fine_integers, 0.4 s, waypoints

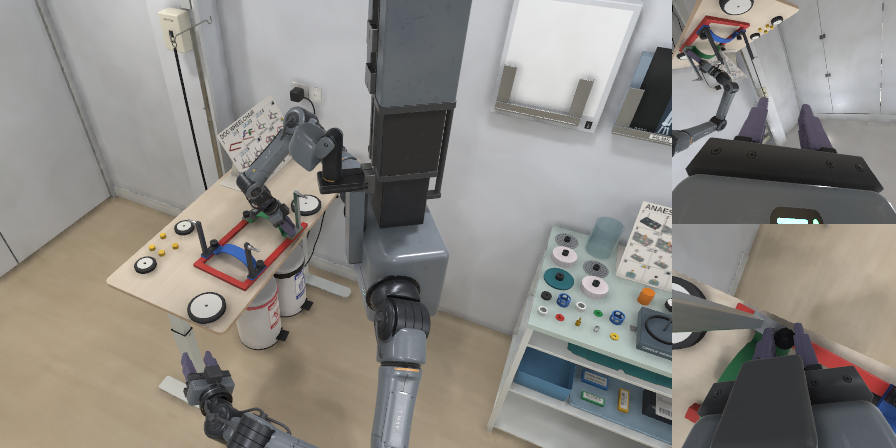R 250 -542 939, -50 2 -87, 3 100 1, 29. L 515 200 1220, 37 -92 -16, 85 26 45, 44. Base. Camera 284 913 2228, -11 -74 -66, -99 15 -1
25016,-54214,93864,-307,-26191,-175,2900,51475,20031,121970,13035,11866,-5214,4390,0,0,0

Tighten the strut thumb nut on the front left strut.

25099,-54248,93862,-3467,-25966,-905,4400,51475,19996,121966,13043,11868,-5209,4390,5,2,-2
